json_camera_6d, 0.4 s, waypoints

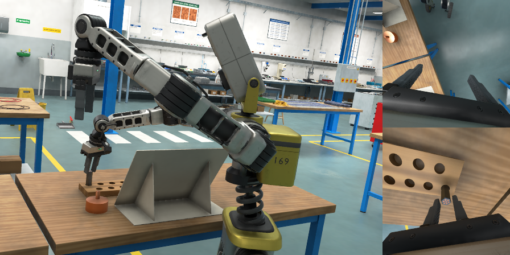R -420 175 1766, -29 91 29, -55 9 -83, 30. L -272 -42 1080, -12 98 18, 5 19 -98, 110. Base. Camera 637, 12 -98 -18
{"right": {"position": [-0.420, 0.175, 1.766], "rotation": [0.785, 0.399, -0.475, -0.548, 0.090, -0.831], "gripper": 0.030}, "left": {"position": [-0.272, -0.042, 1.080], "rotation": [0.991, 0.111, 0.069, 0.047, 0.189, -0.981], "gripper": 0.110}, "base": [0.000, 0.000, 0.000]}

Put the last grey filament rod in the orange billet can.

{"right": {"position": [-0.420, 0.177, 1.766], "rotation": [0.786, 0.394, -0.475, -0.548, 0.091, -0.832], "gripper": 0.000}, "left": {"position": [-0.271, -0.042, 1.079], "rotation": [0.991, 0.111, 0.069, 0.047, 0.189, -0.981], "gripper": 0.110}, "base": [0.000, 0.000, 0.001]}
